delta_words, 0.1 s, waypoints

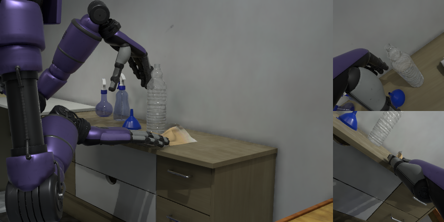R -143 465 1627, 36 91 21, 78 -42 46, 52, tips 97 182 130, 47 251 169, 7 269 178, -31 254 170, -70 215 149. L -145 171 1920, 0 100 0, -75 0 -66, 168, tips 26 18 216, 37 -182 218, 7 -183 219, -22 -184 213, -49 -181 180. Camera 1123, 0 14 99, 100 -2 0

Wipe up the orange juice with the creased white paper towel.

R right 20 down 3 near 20 tipnear 1 cw 1 tipleft 1 close 3t500500500i500500500m499497503r500500500l500501501 L right 1 tipaway 0
